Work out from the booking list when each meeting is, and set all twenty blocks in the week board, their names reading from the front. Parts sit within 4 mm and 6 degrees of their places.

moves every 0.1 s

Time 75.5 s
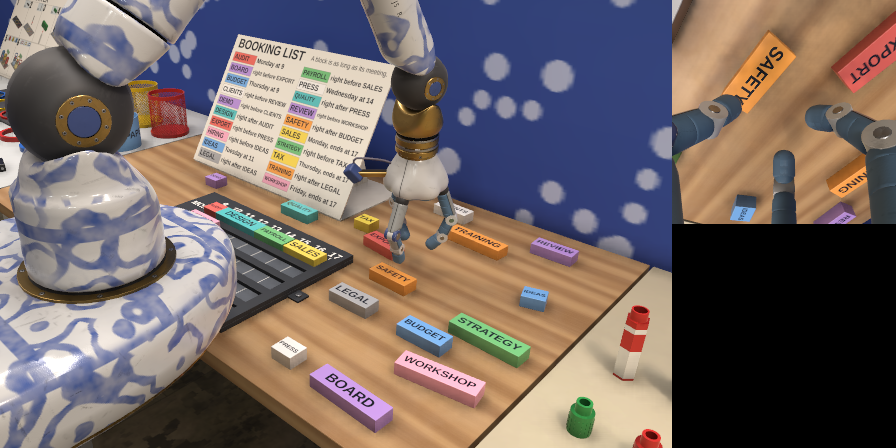C526 R530612462504599510555489583048t500457646i523513647m478513646e487483429

R546500486500495499500e519515491
R546499487500495499500e521516489
R546499486500495499500
R547500486500495498500
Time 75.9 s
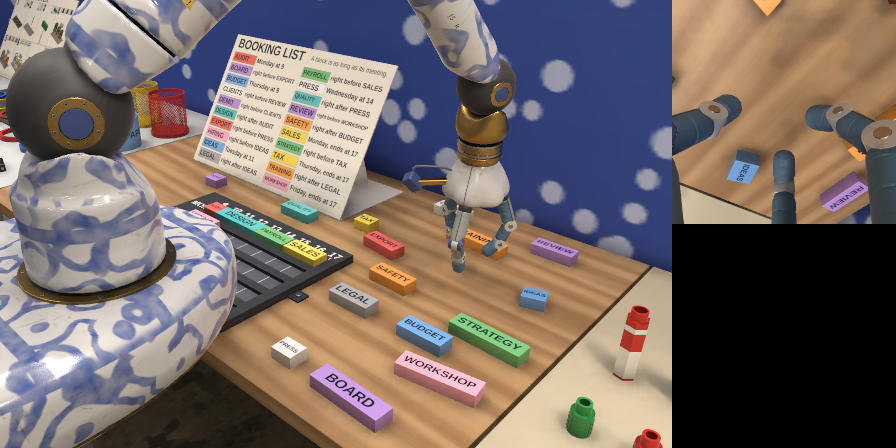C526 R550612456503599510549489587048t500457646i523513647m478513646e496491424

R545501487500495498500
R543501487500495499500
R540503487500496499500
R533506490
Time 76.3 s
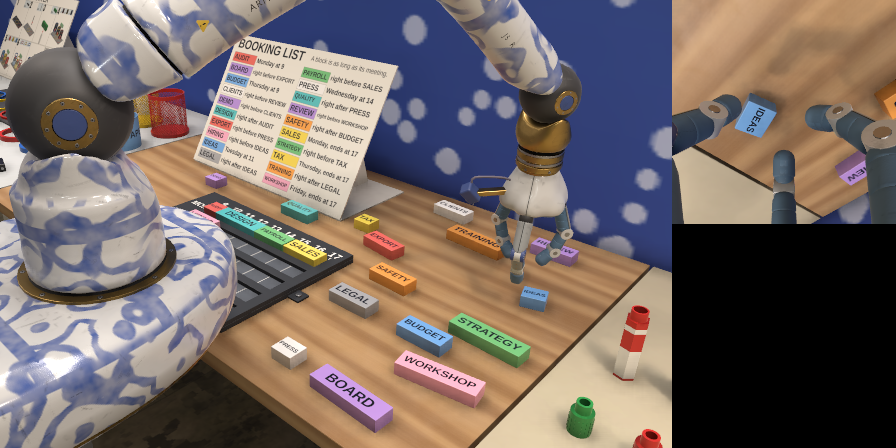C526 R569613451503599510543489590048t500457646i523513647m478513646e505501420

R524509494500499499500
R513510497
R504509499
hold
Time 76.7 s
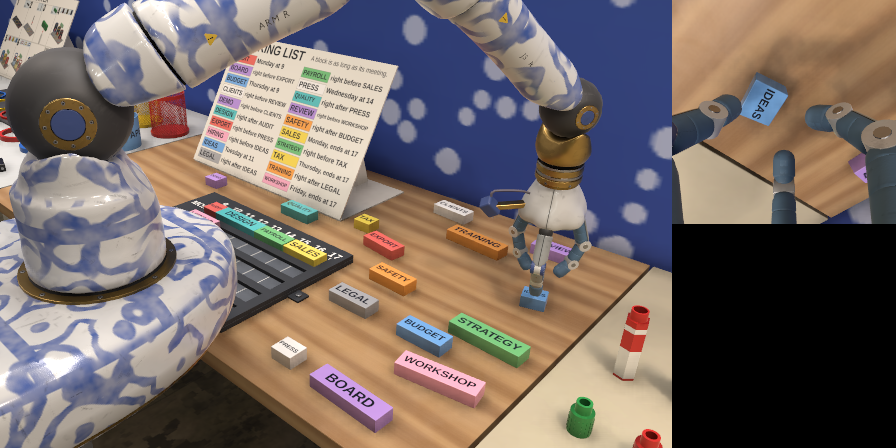C526 R573617450504599510542489590048t500457646i523513647m478513646e509507419

R499501500
hold
hold
Rt500496500i497498501m503498501
hold
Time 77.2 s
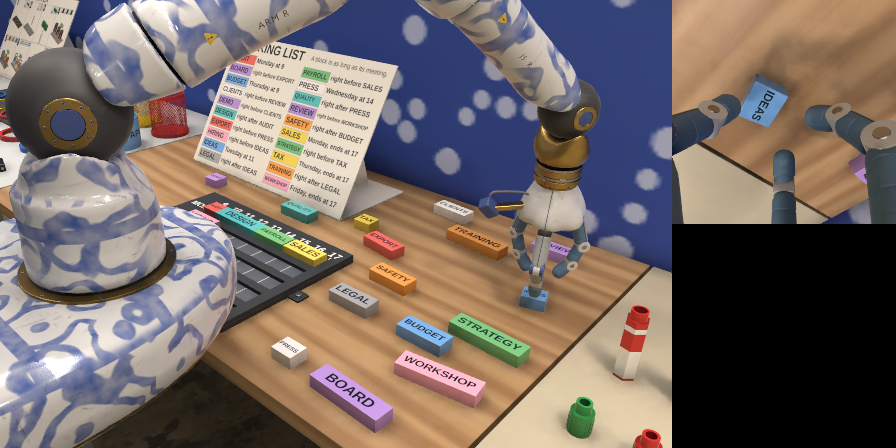C526 R573617450504599510542489590048t500455646i522513648m478512647e509507419

Rt500497500
R500500500i497498500m503498500
Ri497498500m503498500
Ri496498500
Ri496498499m503499500
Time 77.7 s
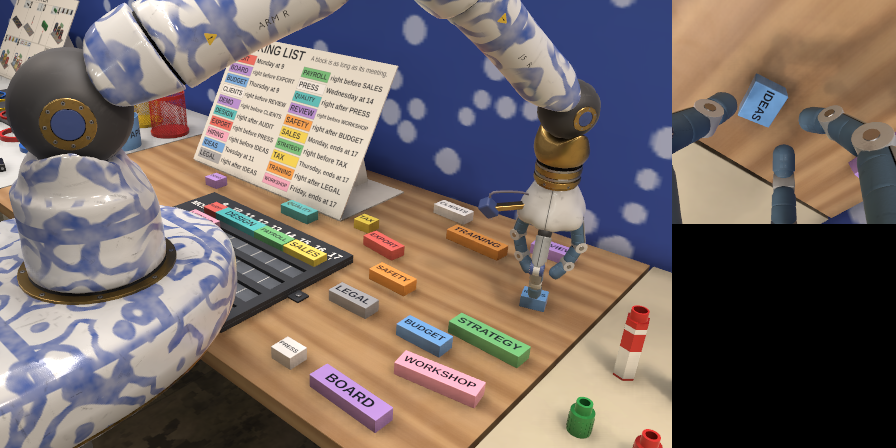C526 R573617450504599510542489590043t500453646i518511648m482510647e509507419

Ri496497499m503499500
Ri496497499m503498500
Ri496498499m503498500
Rm504498499
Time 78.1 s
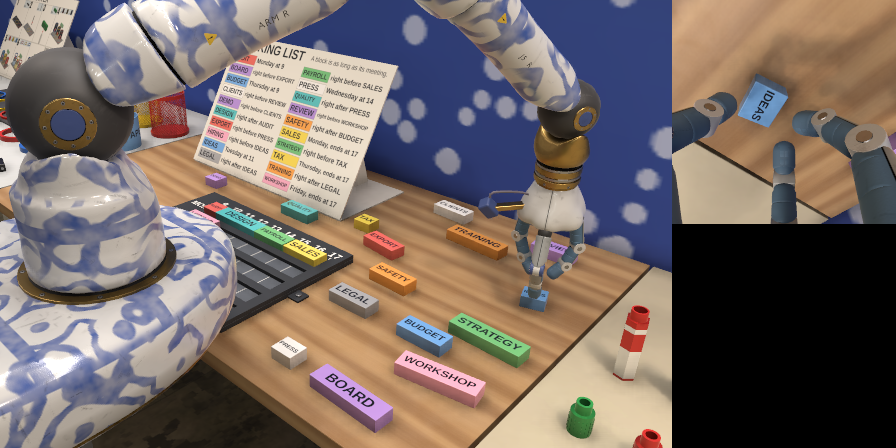C526 R573617450504599510542489590037t500453646i514508647m485508647e509507419

hold
Ri499499500
R500501500m501499500
R500503500
R500506500
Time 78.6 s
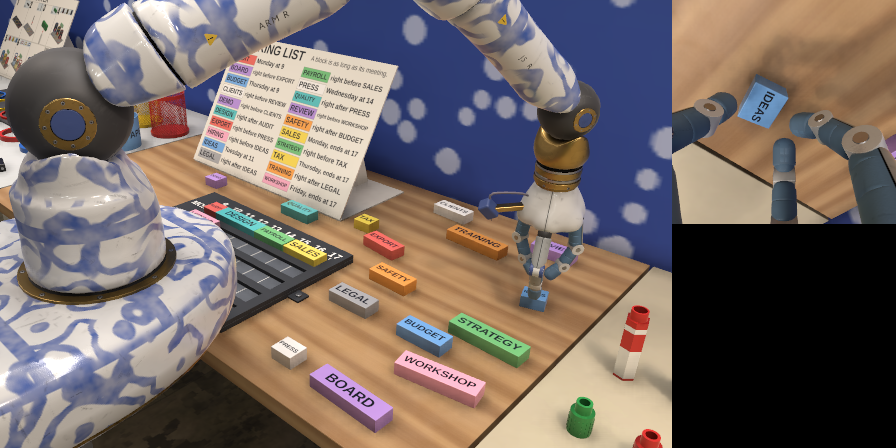C526 R573617450504599510542489590033t500453646i512507647m488507646e509508419

R500509500500501499500
R500510500
R499510500
R499507500
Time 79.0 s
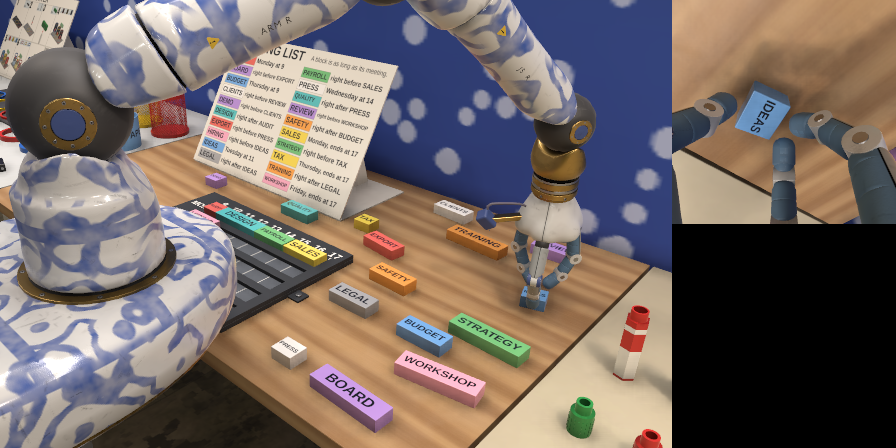C526 R573621450505599510543489590033t500453646i512507647m488507647e510510420

R499504500
R500502500
hold
hold
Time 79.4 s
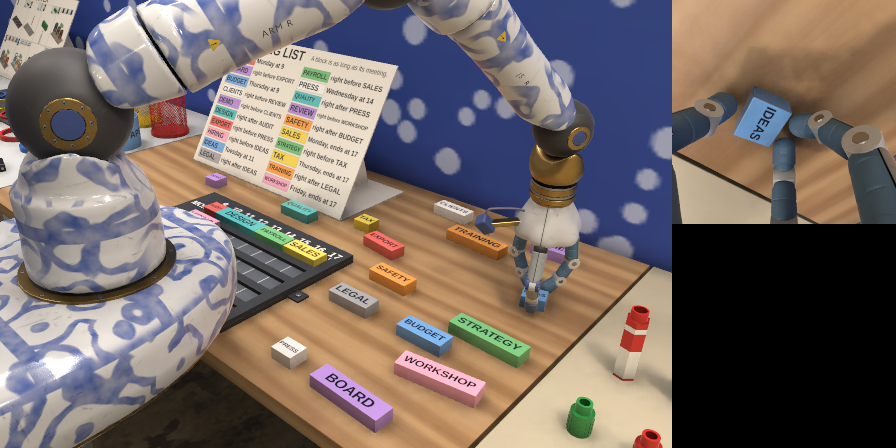C526 R573623450505599510543489590033t500453646i512507647m488507647e510511420

hold
Rt500507500
hold
Rt500507500
Rt500506500
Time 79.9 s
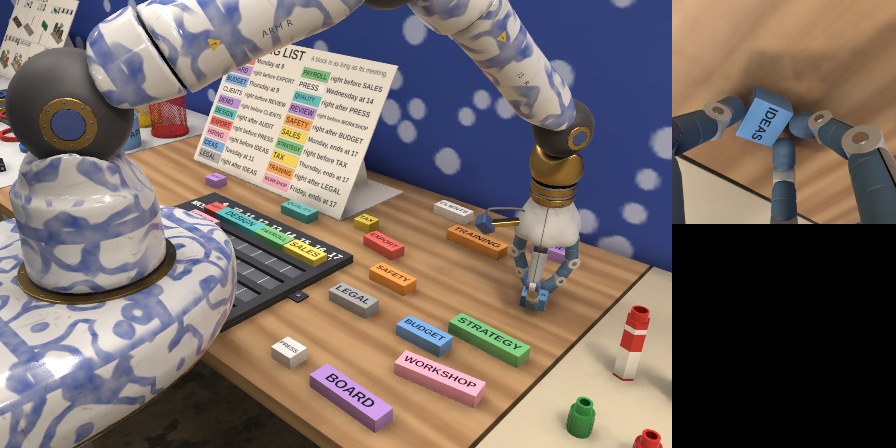C526 R573623450505599510543489590029t500460647i512507647m488507647e510511420

Rt500506500
Rt500506500
Rt500506500
Rt500507500
Rt500507499i500499499m500498500
Rt500509499i500498499
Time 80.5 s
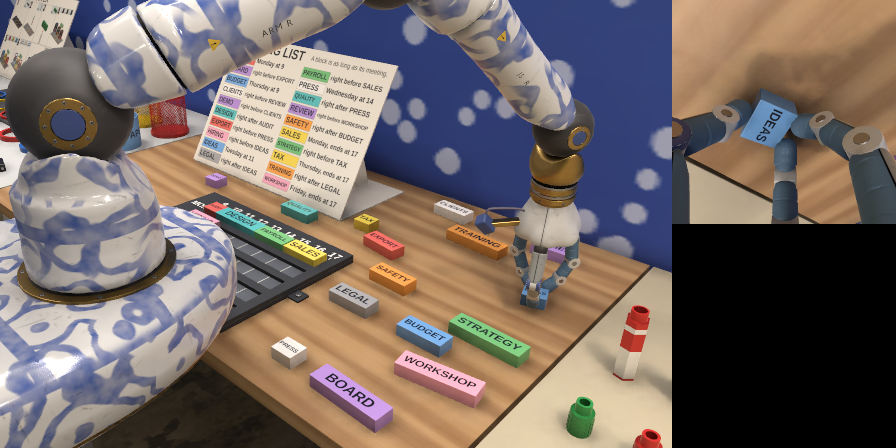C526 R573623450505599510543489590026t500465647i512508647m488508647e510511420

Rt500510497i500496498m499495499
Ri500494498m500494498
R500499500
R500495500
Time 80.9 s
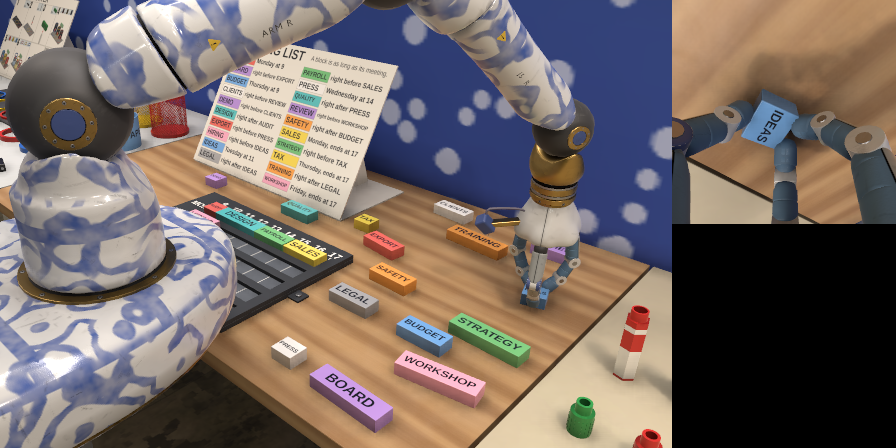C526 R573623450505599510543489590026t500466647i512508646m488508647e510510420

R500490500
R499483500
R496477501
R486474505500501500500
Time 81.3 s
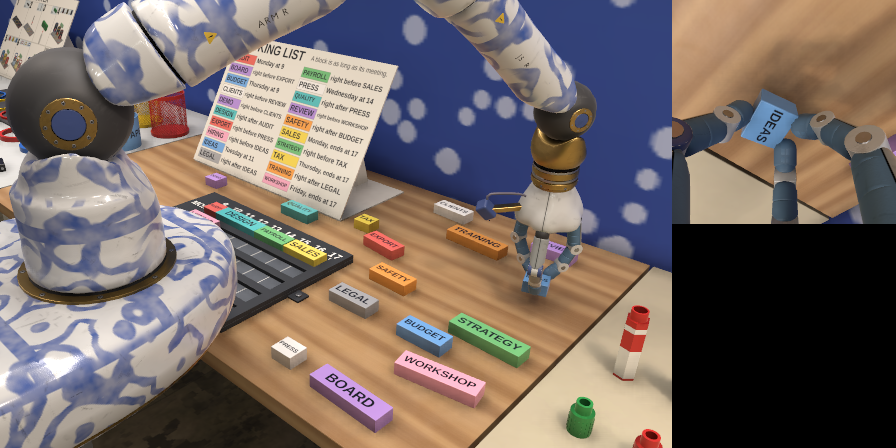C526 R572616450505599510543488590026t500466647i512508646m488508646e508506419

R474475510500502500500
R462482514500503501500
R455491517500503501500
R452497518500503501500
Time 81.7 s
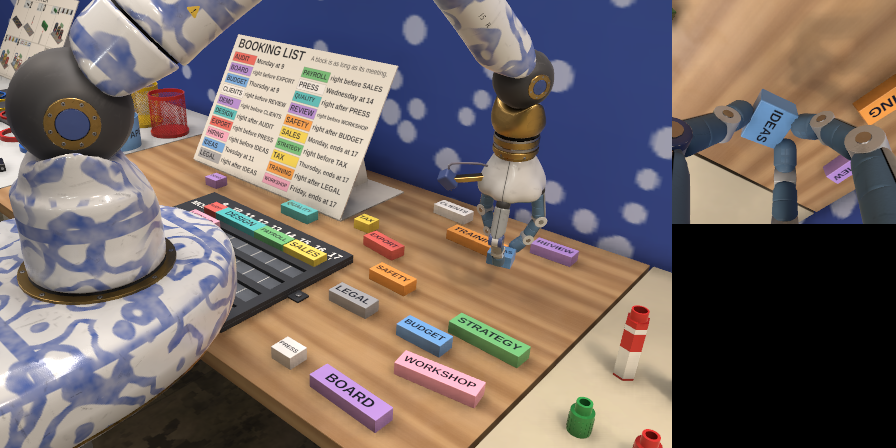C526 R558608456506599511546488588026t500466647i512508646m488508646e498493422

R452499518499504501500
R452499518499504501500
R452499518499503502500
R452500518500503502500
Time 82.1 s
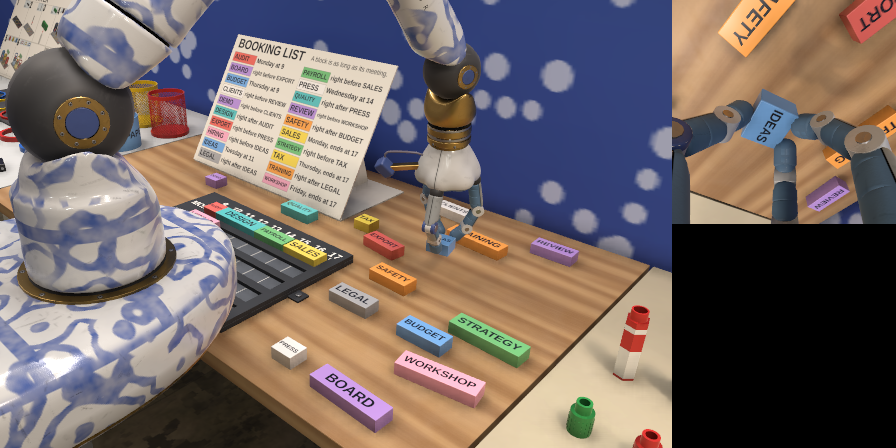C526 R539608462506599509551489585026t500466647i512508646m488508646e488484428

R451500518500504501500
R452499519499504501500
R453499519499503501500
R453501518500503501500
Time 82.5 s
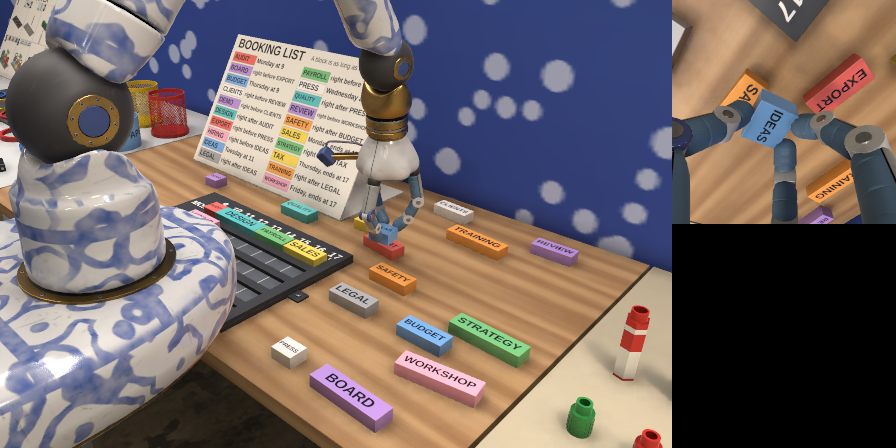C526 R516608471506599509556490582026t500466647i512508646m488508646e476479434

R452501518500504501500
R452500518500504501500
R452500518499504501500
R453500518499504501500
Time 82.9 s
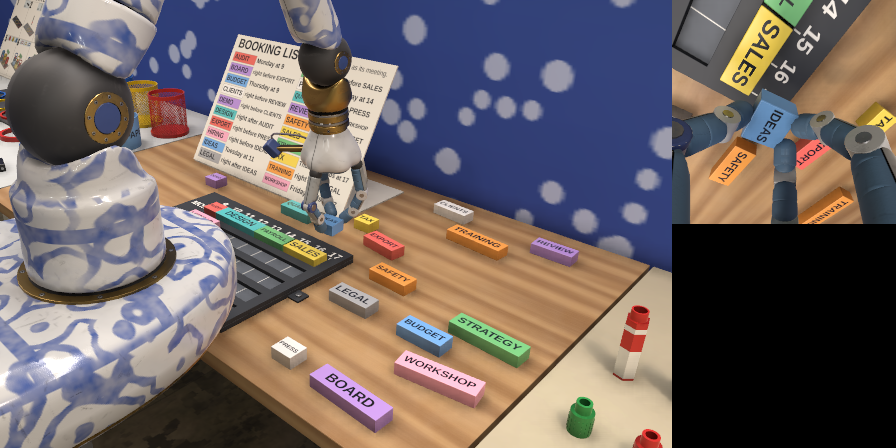C526 R498608478505600508560490579026t500466647i512508646m488508646e464477441

R453500519500503501500
R452500518500503501500
R452499517500503501500
R452499517500503501500
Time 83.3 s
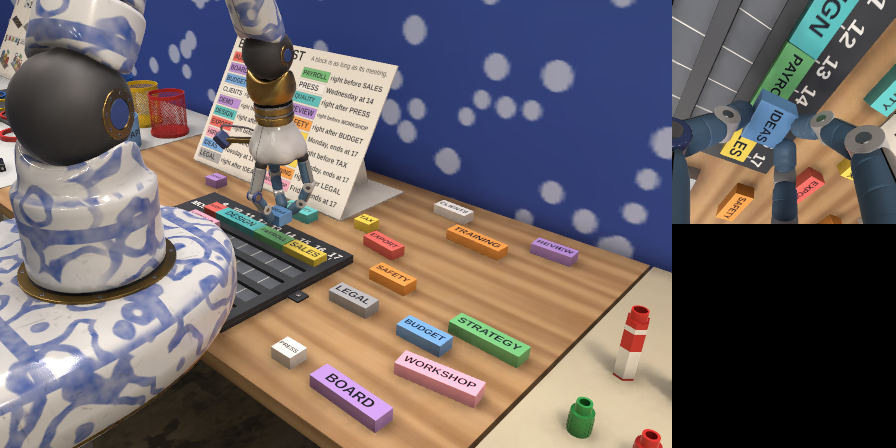C526 R477608486505600507564491576026t500466647i512508646m488508646e450476445

R453501518500504500500
R456505517
R461510515500501501500
R474516510
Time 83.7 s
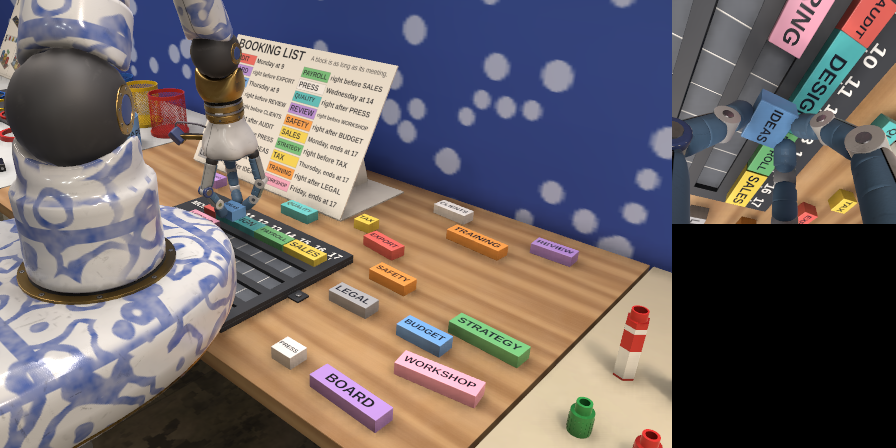C526 R455610494505600507568491573025t500466647i512508646m488508646e437478450

R487520505
R495518501500500500500
R499512500
R500505500
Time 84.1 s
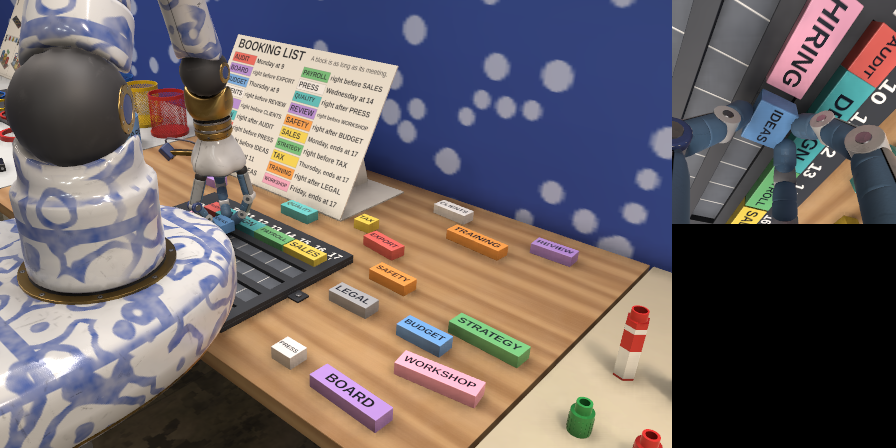C526 R452618495505600507568492573025t500466647i512508646m488508646e436483456

hold
hold
R500501501
R499502501499500500500
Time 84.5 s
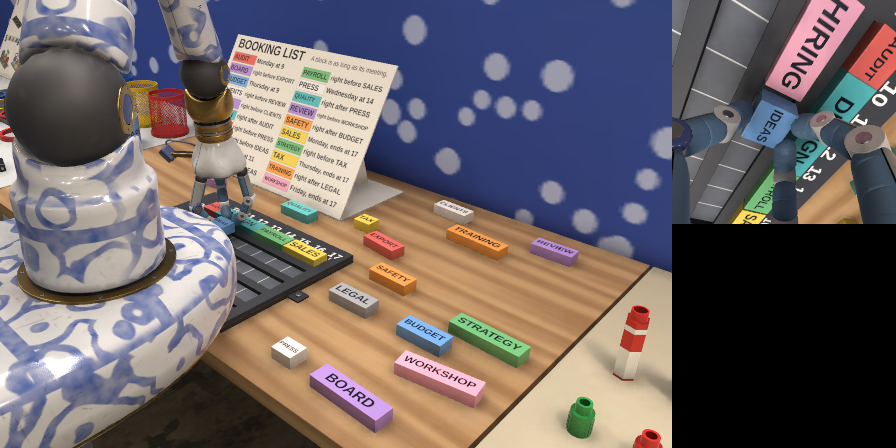C526 R451618495505600507568492573025t500466647i512508646m488508646e436483456

R498502502
R498502502499500500500
hold
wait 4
R500500500
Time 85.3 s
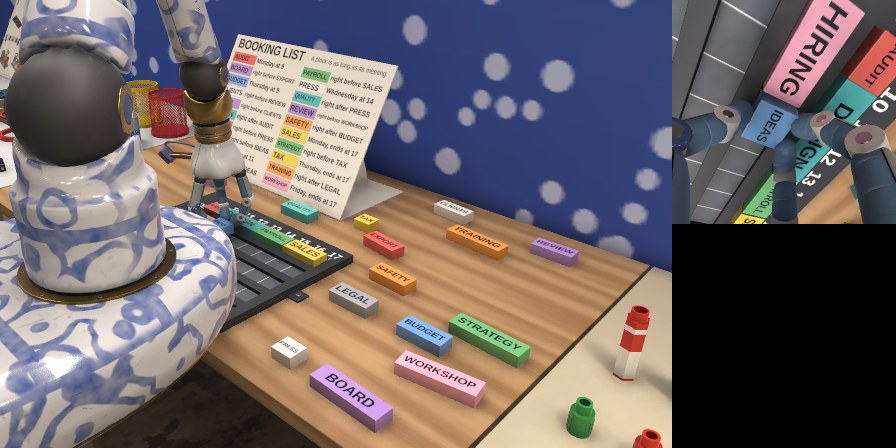C526 R451619496505600505568493573025t500466647i512508646m488508646e435484457

R500501500
hold
R500501500
R499502500
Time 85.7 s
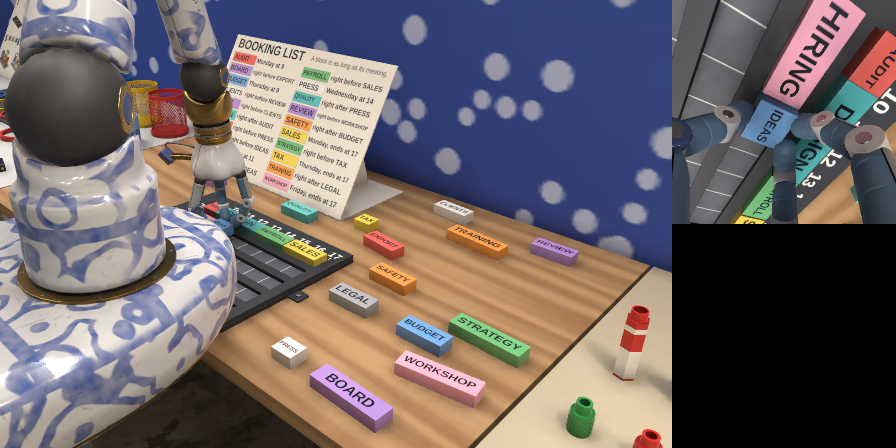C526 R451620496505600505568493573025t500466647i512508646m488508646e435484457

hold
R499501501
hold
hold
hold
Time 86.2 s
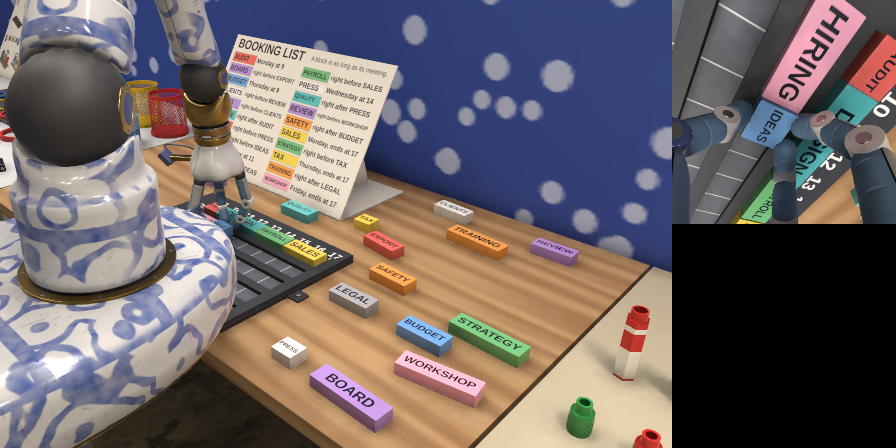C526 R450620496505600505568493573025t500466647i512508646m488508646e435485458

Rt500492501i503502500m497502500
Rt500491501
Rt500491501
Rt500493500i503502500m497502500
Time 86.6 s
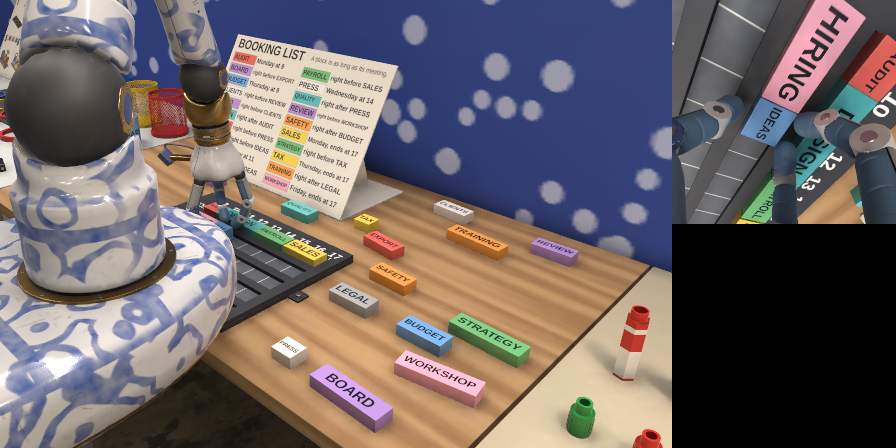C526 R450620496505600505568493573035t500458648i514509646m485509646e435485458

Rt500495499i502501500m498501500
hold
Rt500498499i501500501
Rm499499500
hold
Ri500499500
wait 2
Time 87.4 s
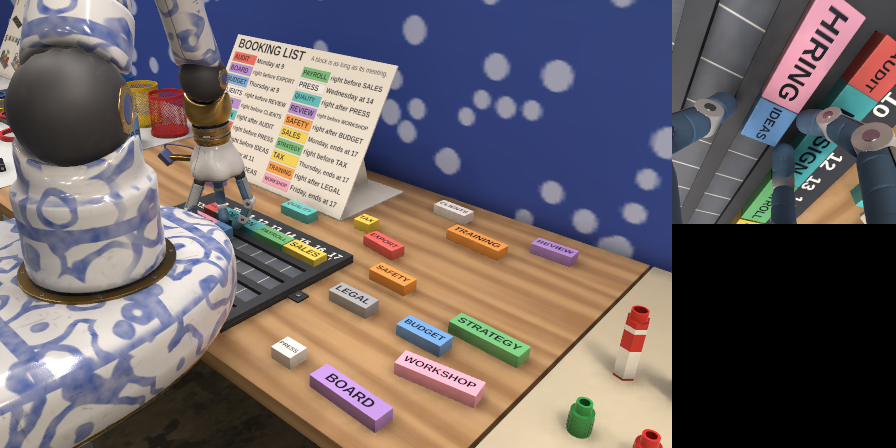C526 R450620496505600505568493573041t500453647i517510647m483509646e435485458

R500496500
R500491499
R503485497
R507482494
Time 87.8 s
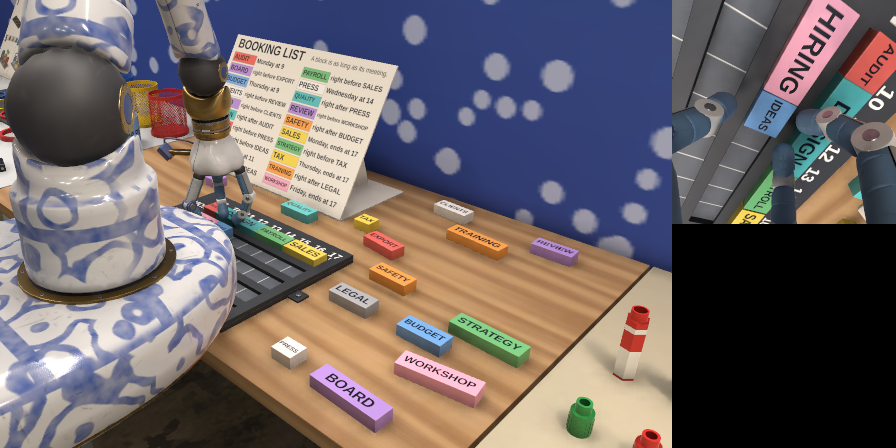C526 R451616496505600505568493573041t500453647i517510647m483509646e435482455

R516485485
R526489477
R532494472
R534498470
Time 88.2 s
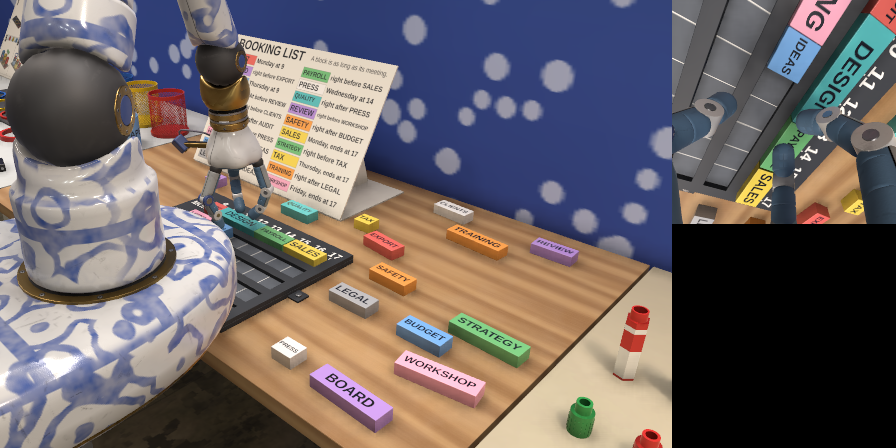C526 R461612487505600506568493573041t500453647i517510647m483509646e442477449

R535499469500500499500
R535499469
R535500469500500499500
R536500469501500499500
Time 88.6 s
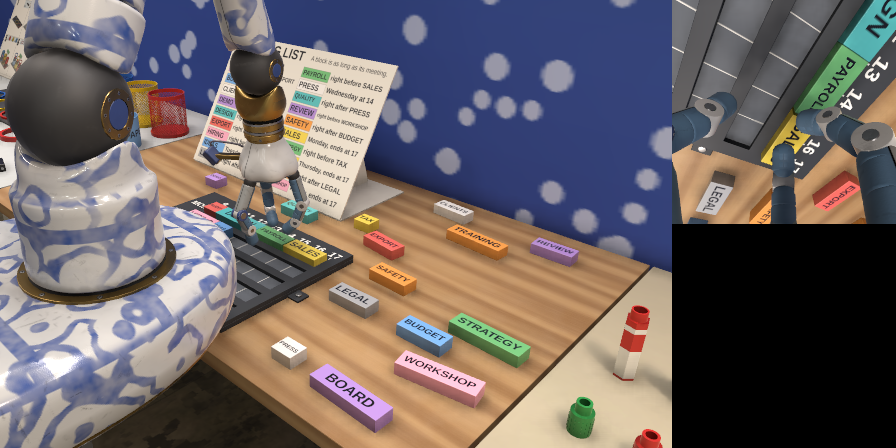C526 R476611473506600506568491573041t500453647i517510647m483509646e454474442

R536500468
R537500467
R536500469500500499500
R536500469
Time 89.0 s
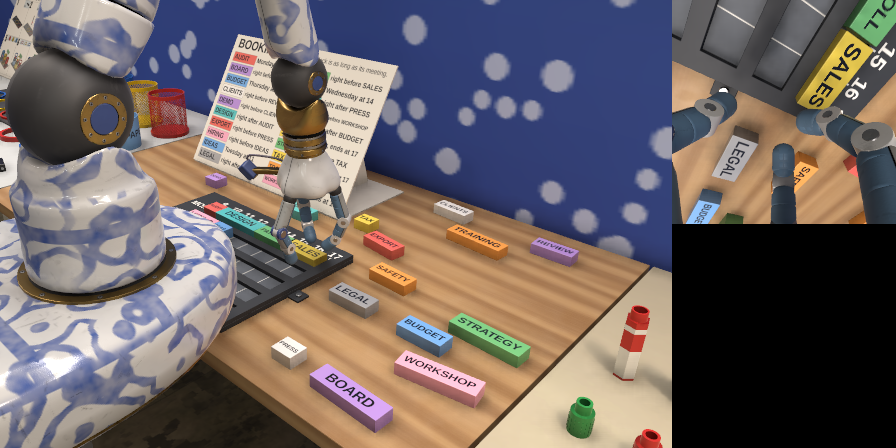C526 R492611460506600507568490573041t500453647i517510647m483509646e467474433

R534501470500499499500
R530502474
R525505479
R518508484
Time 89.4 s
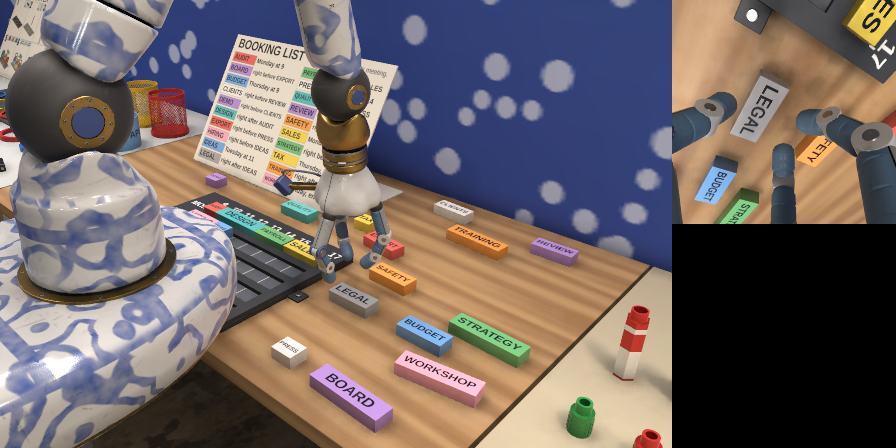C526 R505613449507599508567490574041t500453647i517510647m483509646e477475425

R510509491
R503509497
hold
hold
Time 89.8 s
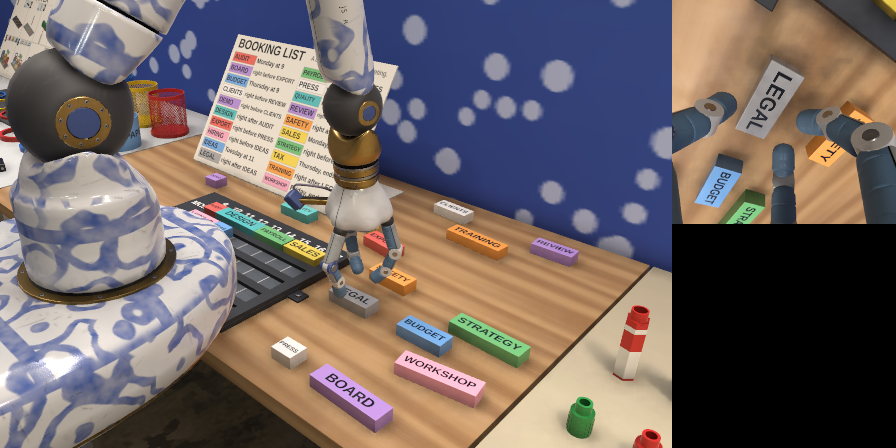C526 R508616446507599508567490574041t500453647i517510647m483509646e481477425

R499500500501500500500
hold
hold
R500502500
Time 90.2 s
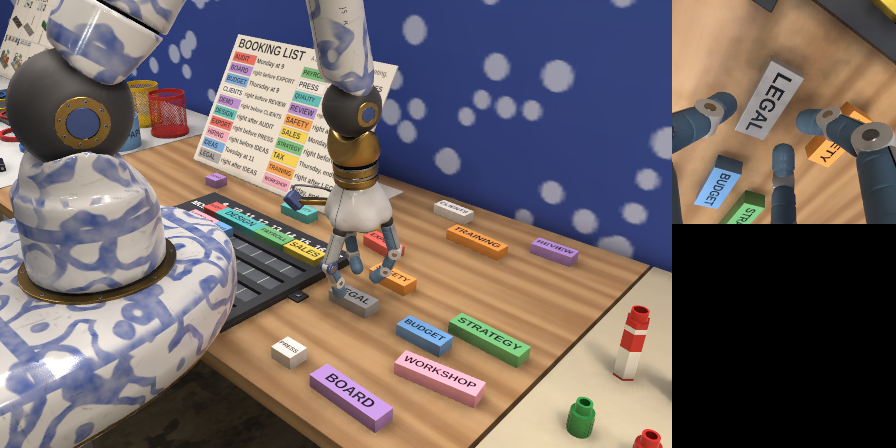C526 R508616446507599508567489574041t500453647i517510647m483509646e481477424

R500504500
R500507500
R500509501
R500511501
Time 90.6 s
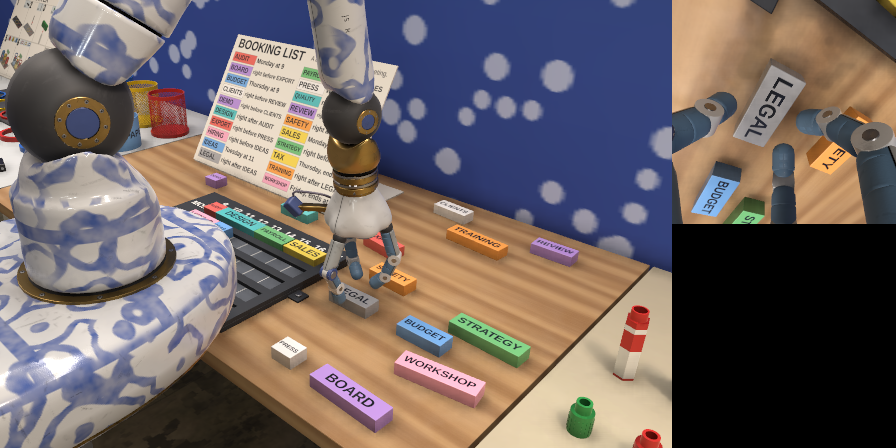C526 R508618446507599508567489574041t500453647i517510647m483509646e483479425

R499511500
R500508500500501499500
R500505500
hold
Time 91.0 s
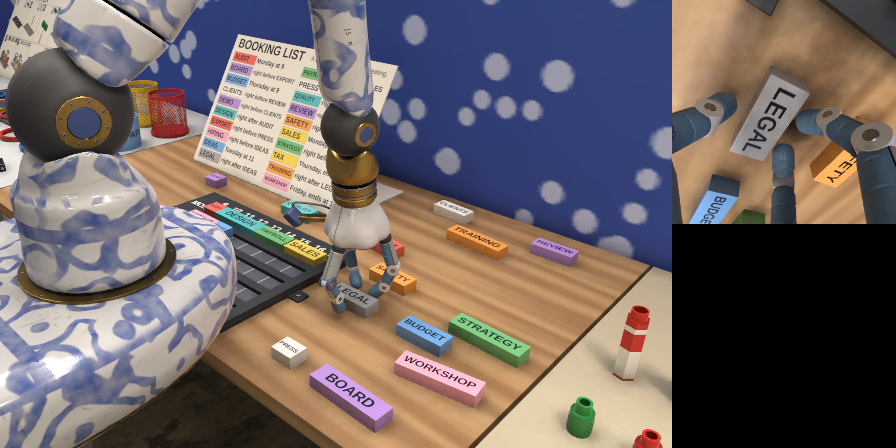C526 R508623447508599508567489573041t500453647i517510647m483509646e485482428

hold
hold
Rt500508500
hold
Rt500508500
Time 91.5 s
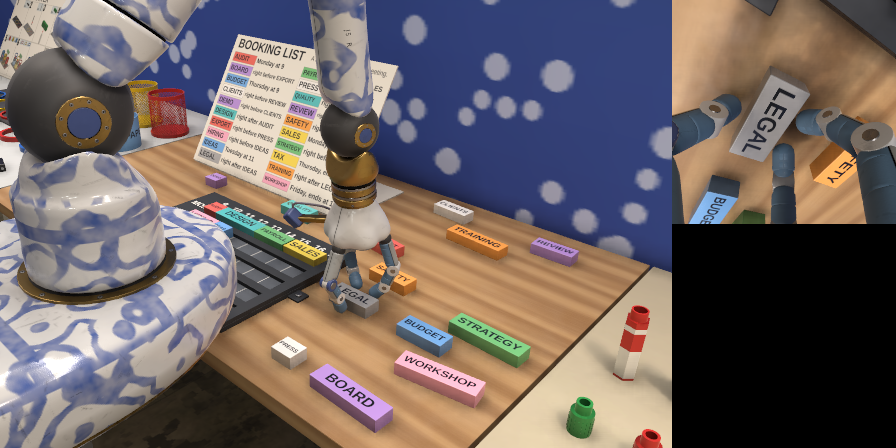C526 R508623446508599508567489573037t500459647i517510647m483509646e485482428

Rt500507500
Rt500507500
Rt500507500
Rt500507499
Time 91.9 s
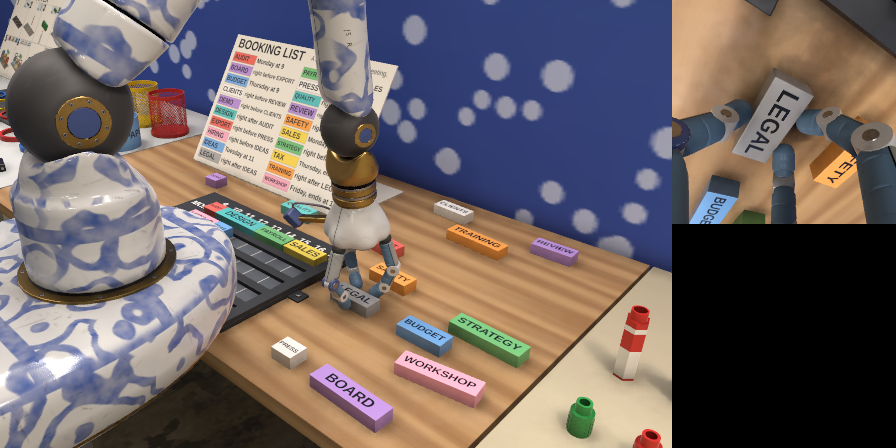C526 R508623447508599508567489573033t500465647i517510647m483510646e485482428

Rt500508499
Rt500509498m501499501
Rt500510498i500498500
Rt500510497i500496499m502496500
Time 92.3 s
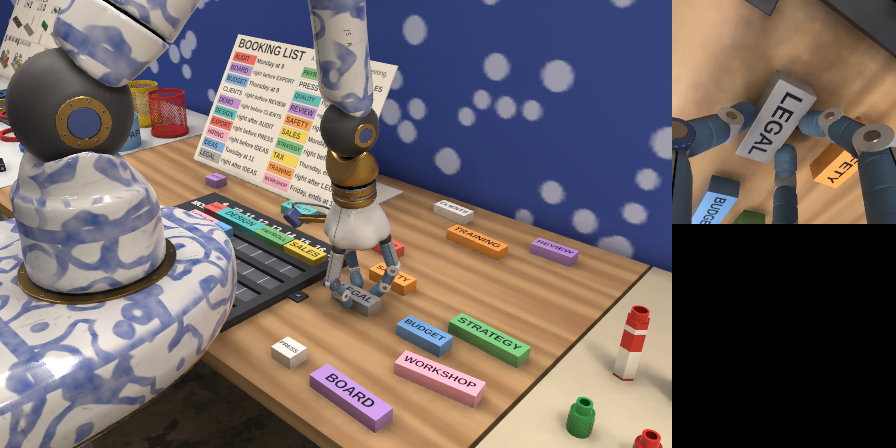C526 R508623447508599508567489573032t500469647i517512647m483511647e485482428

Ri500494499m502494499
Ri499493498m502493498
R500496500
R499491500
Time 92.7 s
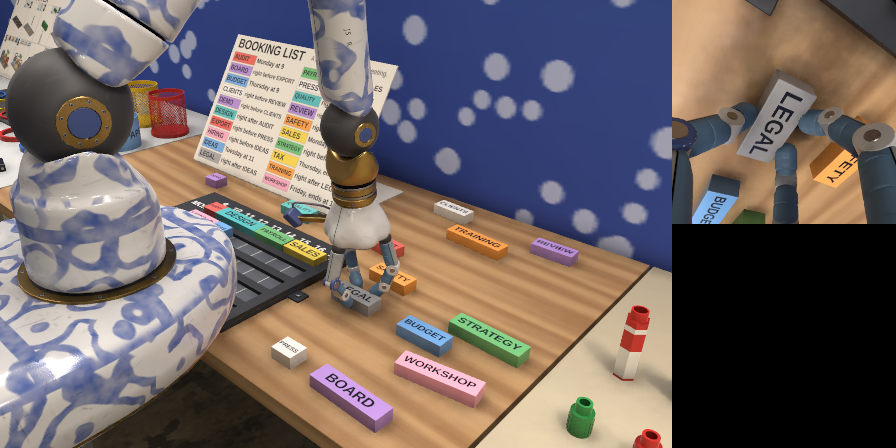C526 R508622447508599508567489573031t500469647i517511647m484511647e485482427

R499483500
R497477502
R490473509
R480475517
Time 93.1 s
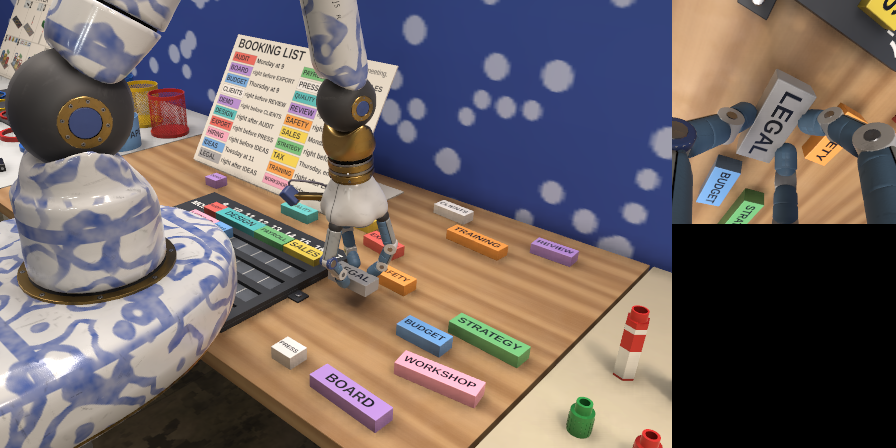C526 R506613448508599508567488573031t500469647i517511647m484511647e477475425

R471483525
R465491529500500501500
R462497532
R462499532
